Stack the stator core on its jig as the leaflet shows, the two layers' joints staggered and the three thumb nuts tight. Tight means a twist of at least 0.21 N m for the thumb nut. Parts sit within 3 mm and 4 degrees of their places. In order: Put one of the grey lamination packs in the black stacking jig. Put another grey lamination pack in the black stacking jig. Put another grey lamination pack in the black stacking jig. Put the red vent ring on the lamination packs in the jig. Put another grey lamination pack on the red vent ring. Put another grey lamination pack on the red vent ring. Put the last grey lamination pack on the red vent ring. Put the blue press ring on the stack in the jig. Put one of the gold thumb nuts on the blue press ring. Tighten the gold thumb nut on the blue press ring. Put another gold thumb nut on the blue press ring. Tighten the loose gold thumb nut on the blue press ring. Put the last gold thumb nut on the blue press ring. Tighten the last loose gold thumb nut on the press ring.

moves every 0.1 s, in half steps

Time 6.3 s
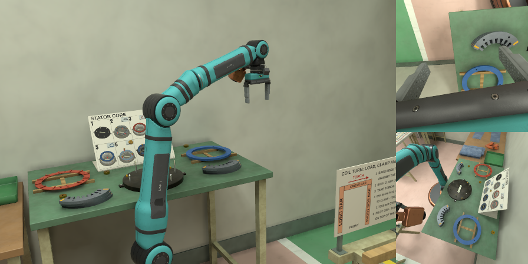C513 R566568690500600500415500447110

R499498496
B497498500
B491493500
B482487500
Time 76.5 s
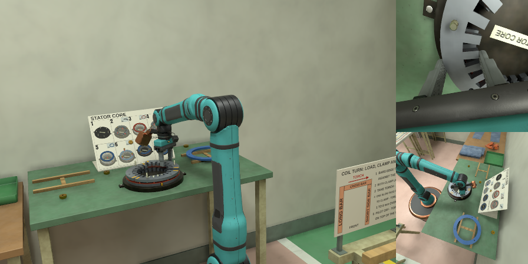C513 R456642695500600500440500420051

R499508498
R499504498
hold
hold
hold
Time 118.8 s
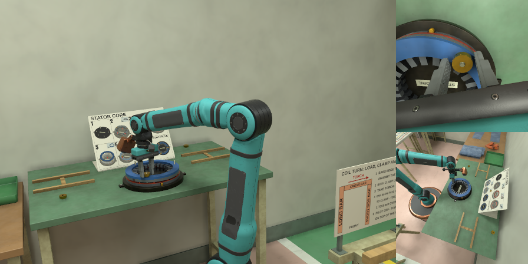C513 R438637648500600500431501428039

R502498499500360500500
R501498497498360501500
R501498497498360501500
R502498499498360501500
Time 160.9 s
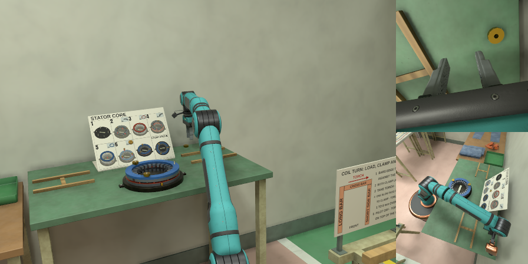C513 R484637795500600499467501594042

R460530588502486499500
R471520560502490499500
R482510532
hold
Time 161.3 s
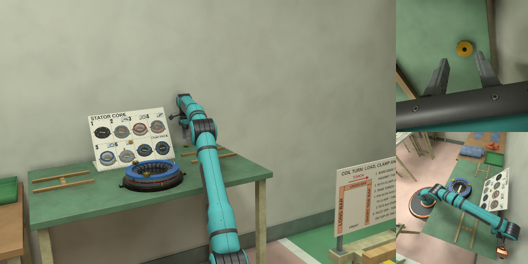C513 R478641807500600499461501592042

hold
hold
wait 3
R498498494
hold
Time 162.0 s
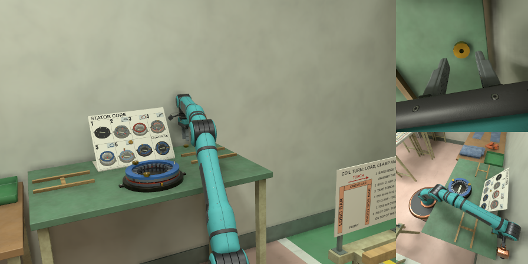C513 R478642808500600500460500592042

hold
hold
R499496498
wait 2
R499506496
R499518496
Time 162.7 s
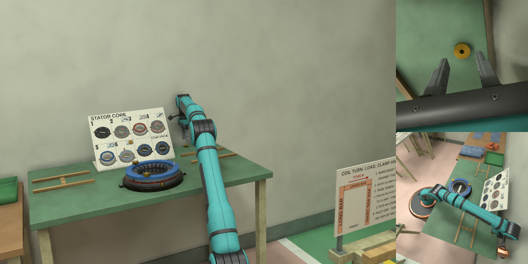C513 R478642808500600500460500592042

R499538498
R499552498
R499552498
R499540498
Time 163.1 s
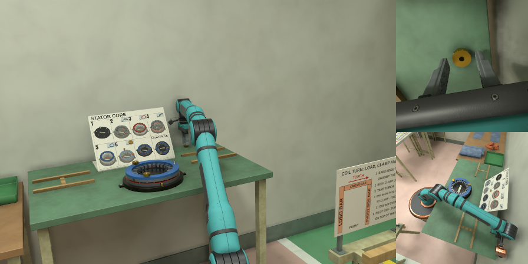C513 R478650808500600500460501592042

R499522496
hold
hold
R499496498
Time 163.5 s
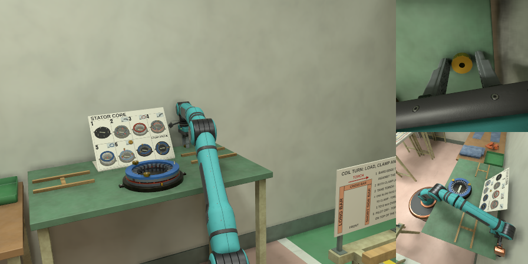C513 R477653808500600500460500592042

hold
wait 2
R501496497500500500460
R501496497500500500460
R499496498500500500471
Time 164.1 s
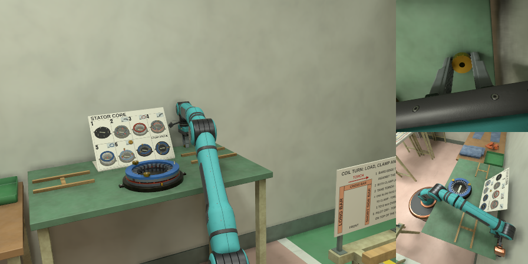C513 R478653808500600500460500592028

hold
R499494496
R500484496
R502468493500496500500
R511442483500484500500
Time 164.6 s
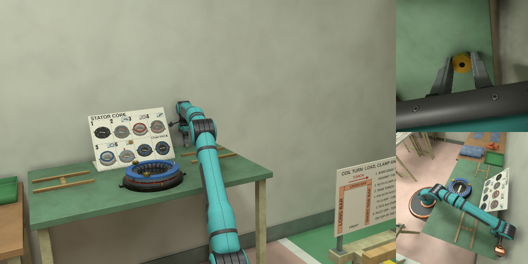C513 R478651808500600500460500592028

R522420468500464500500
R542414441501432502500
R560422416501404502500
R571438399501386502500
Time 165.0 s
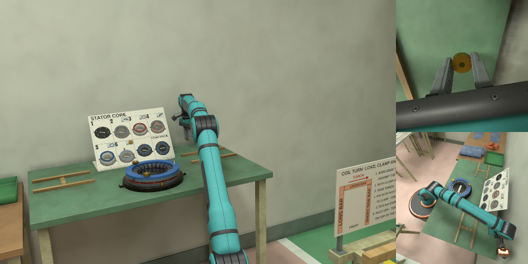C513 R483639800500600499433500574028

R573448392502376499500
R563456389502374499500
R550464387500372500500
R529470384500372500500
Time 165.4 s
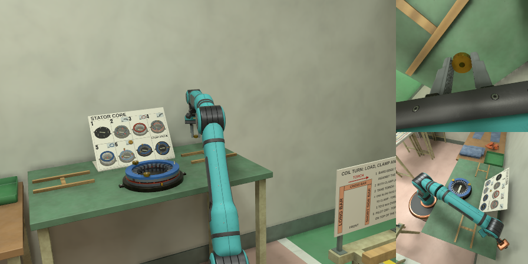C513 R494632782500600500401500512028

R511478381500372500500
R490484378500372500500
R475490375500372500500
R461496374498372501500
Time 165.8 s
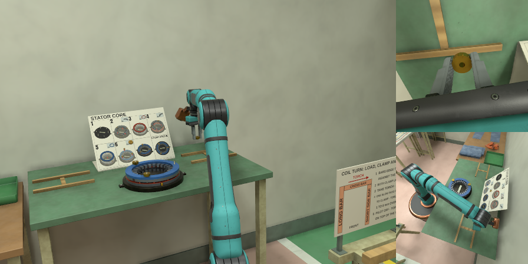C513 R494630763500600501418501442028

R457498373498372501500
R455500374498372501500
R454498372498372501500
R452498373498372501500
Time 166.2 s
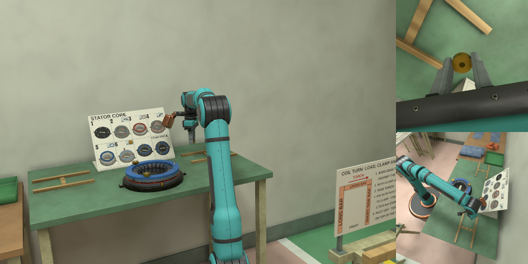C513 R487630743500600500479501402028

R452498373498372501500
R452500373498372501500
R453500375498372501500
R453500375498372501500
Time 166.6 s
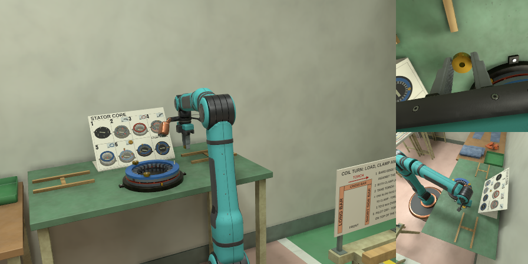C513 R480630722500600500550500413028

R452500373500372500500
R452500373500372500500
R455498374500374500500
R459498385497384499500
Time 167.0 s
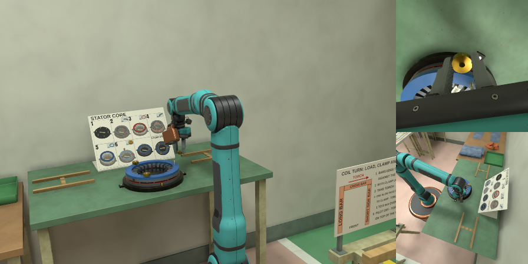C513 R472631701500600501595500470028

R462498399497398499500
R471500423497422499500
R480498448498448501500
R491498469500472500500
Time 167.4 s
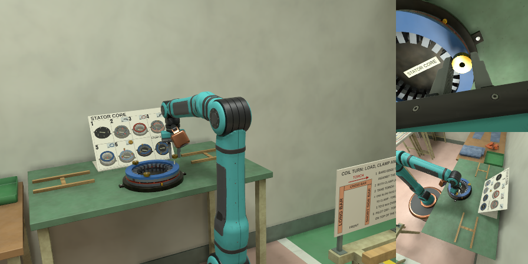C513 R467631687500600500598500519028

hold
R500498494500496500500
hold
hold
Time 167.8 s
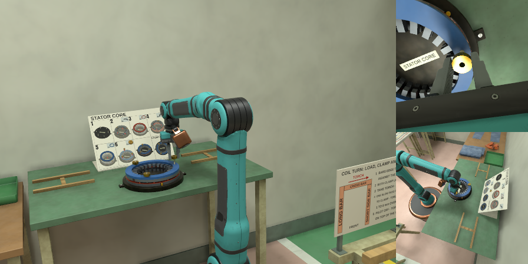C513 R466631686500600500597500524028

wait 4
R502496499
hold
hold
hold
R500502500500496500500
R500506500500494500500
R500510500
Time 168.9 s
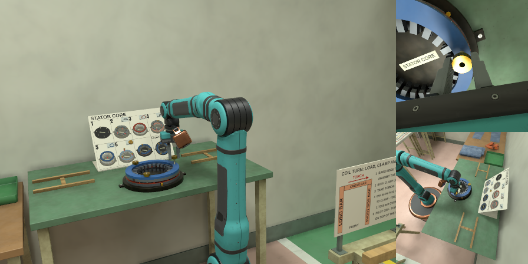C513 R466632686500600500597500526028

R501512497
R501516497
R501518497
R500516500
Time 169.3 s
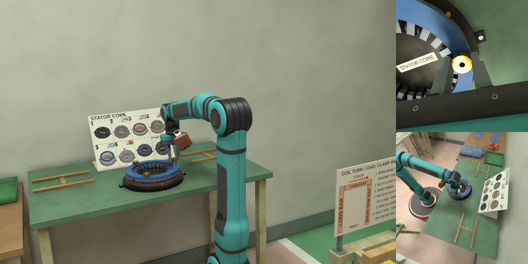C513 R466634686500600500596500527028

R500514500500508500500
R502508499500544500500
R501504497500588500500
R501500497502620499500
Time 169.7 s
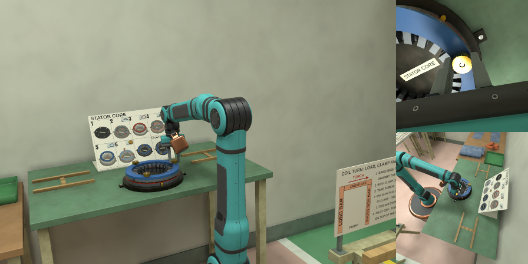C513 R466636686500600500599500514027

R501500497500634500500
R501500497500638500500
R501500497500640500500
R501500497502640499500
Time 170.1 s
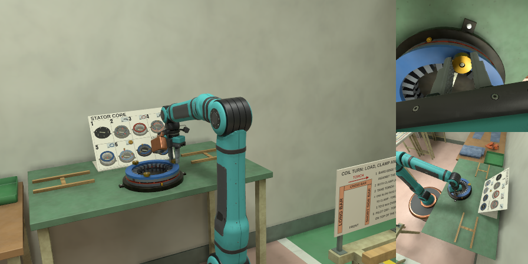C513 R466636686500600500575500434027

R501500497502640499500
R501500497502640499500
R499500498500640500500
R499500498500640500500
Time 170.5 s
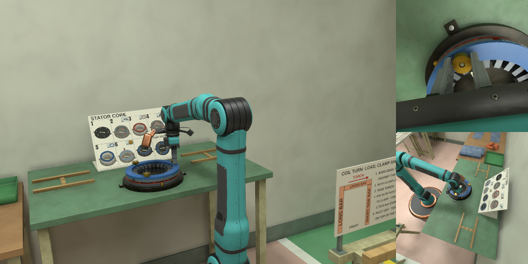C513 R466637686500600500505500400027

R499500498500640500500
R500500500502640499500
R500500500502640499500
R500500500500640500500
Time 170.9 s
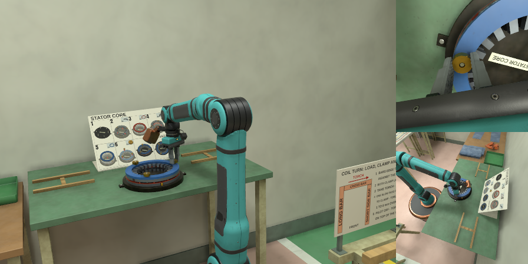C513 R466637686500600499431500427027

R500500500500640500500
R500500500500640500500
R500500500502640499500
R500500500502640499500
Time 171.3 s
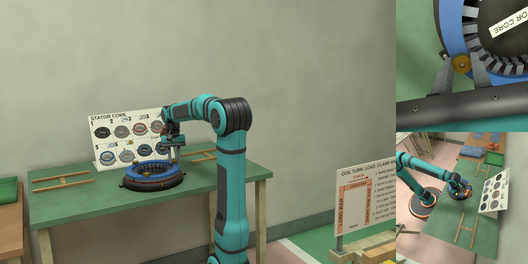C513 R466637686500600499400500499027

R500500500500640500500
R502500499500640500500
R502500499499640498500
R502500499499640498500
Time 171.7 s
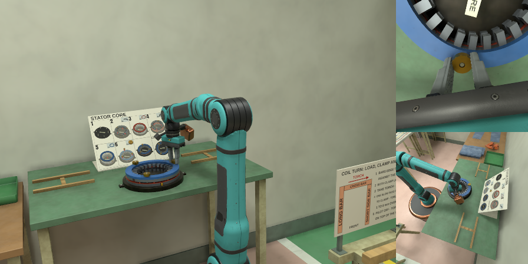C513 R466637686499600500430500572027

R502500499499640498500
R502500499500640500500
R502500499500640500500
R502500499500640500500
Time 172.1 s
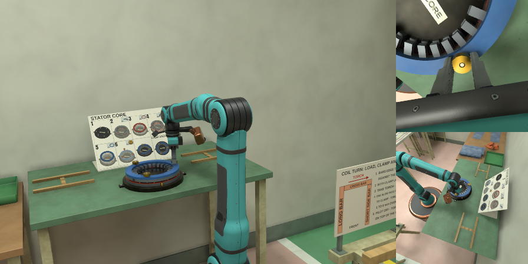C513 R466637686499600500503500600027

R502500499500640500500
R502500499498640501500
R502500499498612501500
R501500497498570501500
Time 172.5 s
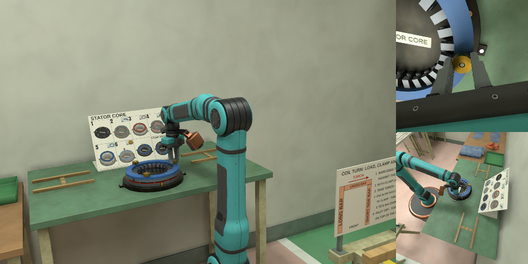C513 R466637686500600501573500569027

hold
R501500497
hold
hold
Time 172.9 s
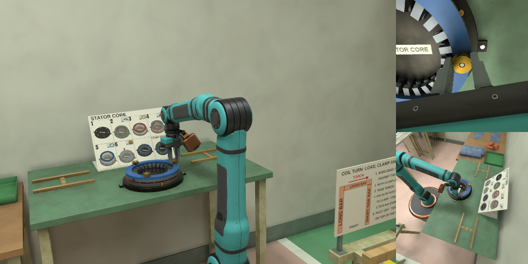C513 R466637686500600501581500558027

R501500497500500500512
hold
hold
hold
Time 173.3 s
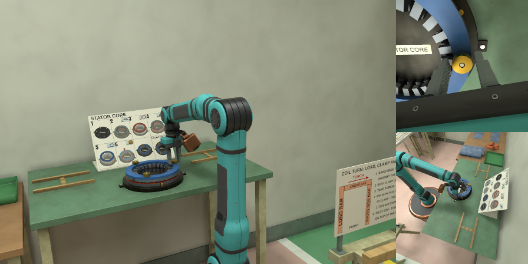C513 R466637686500600501581500558039

R501498497500488500500
R501498497500448500500
R501498497500406500500
R502498499500376500500
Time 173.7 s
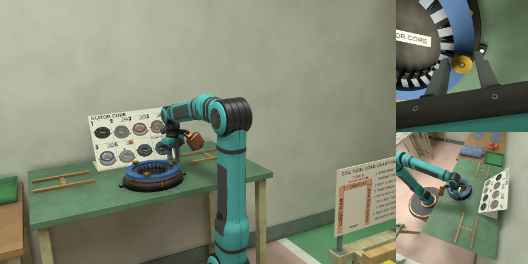C513 R466637686500600500559500581039

R502498499500362500500
R499498498500358500500
R499496498500358500500
R499496498502358499500
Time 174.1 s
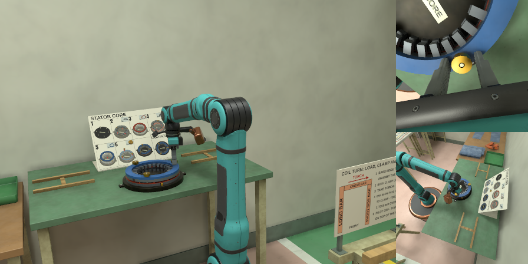C513 R466637686500600499482500598039

R501498497502358499500
R501498497502358499500
R501498497500358500500
R501498497500358500500
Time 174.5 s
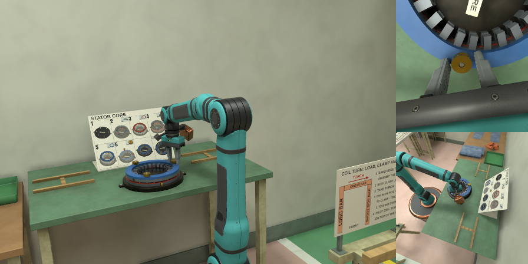C513 R466637686500600500416501554039

R501498497501358502500
R501498497501358502500
R502496499501358502500
R502496499500358500500
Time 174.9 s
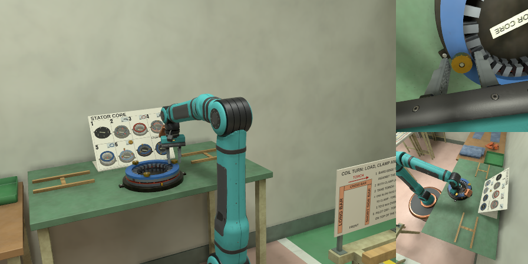C513 R466637686500600500403500475039

R502498499500360500500
R501498497500360500500
R501498497500358500500
R499498498498358501500
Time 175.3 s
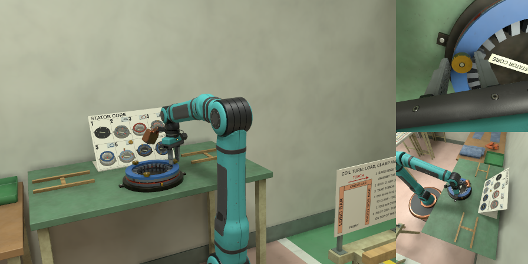C513 R466637686501600500451501413039

R500498500498358501500
R500498500498358501500
R502496499500358500500
R501496497500358500500
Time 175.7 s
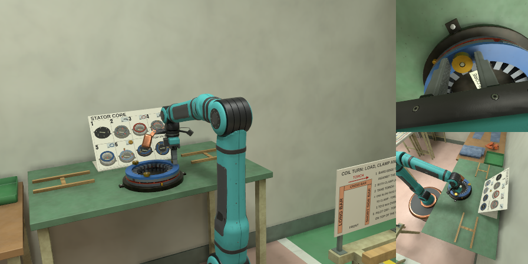C513 R466637686500600500530500405039

R501498497500358500500
R499498498498358501500
R499498498498358501500
R502498499500358500500
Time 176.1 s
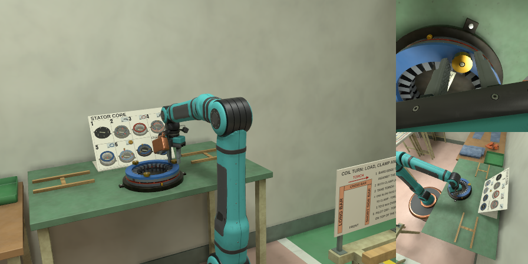C513 R466637686500600500590500457039

R502498499500358500500
R501498497499378498500
R499498498499412498500
R499498498499450498461
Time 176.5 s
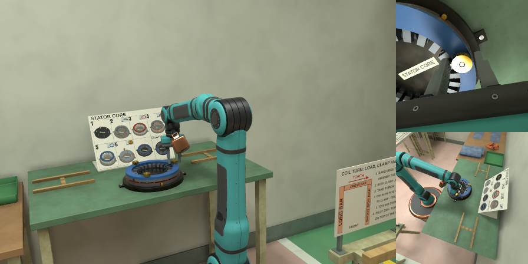C513 R466637686500600500598500521039

R501498497500478500500
hold
hold
R501498497500524500500
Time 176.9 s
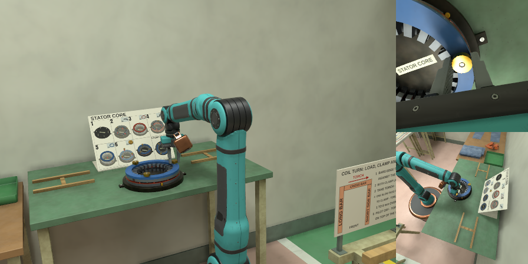C513 R466637686500600500597500526029

R501498497500566500500
R501498497500606500500
R501498497500630500500
R501498497500638500500
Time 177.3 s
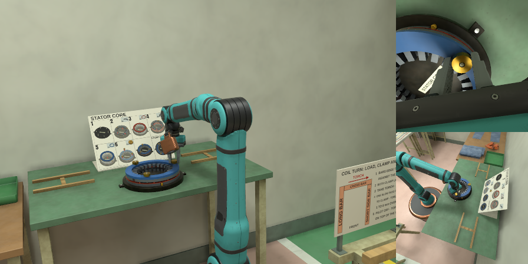C513 R466637686500600500595500469029

R501498497500640500500
R501498497500640500500
R501498497500640500500
R501498497500640500500
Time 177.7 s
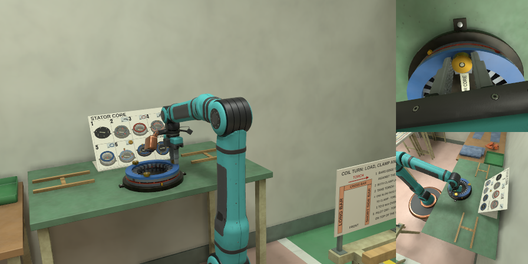C513 R466637686500600500552500415029

R499498498500640500500
R499498498500640500500
R499498498500640500500
R499498498500640500500
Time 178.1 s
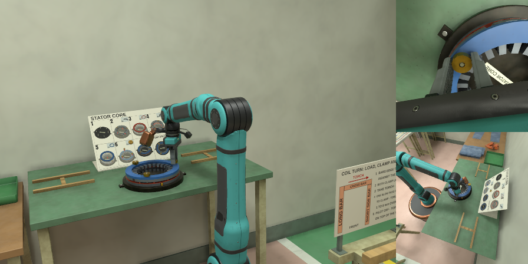C513 R466637686500600500465500406029

R499498498500640500500
R499498498500640500500
R500498500500640500500
R500498500500640500500
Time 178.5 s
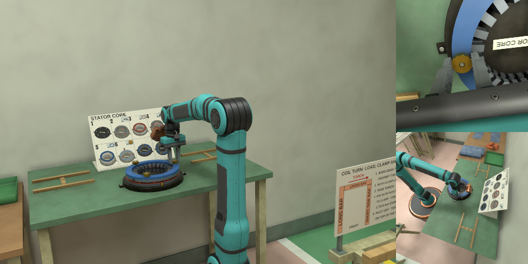C513 R466637686500600500408500460029

R500498500500640500500
R500498500500640500500
R502498499500640500500
R502498499500640500500
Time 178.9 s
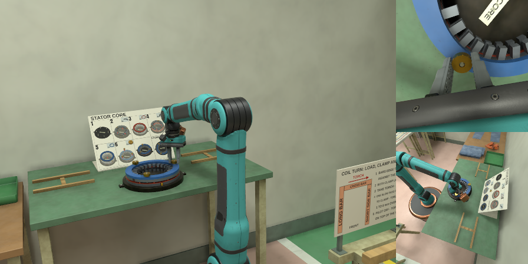C513 R466637686499600500408500539029

R502498499502640499500
R502498499499640498500
R502498499499640498500
R502498499499640498500
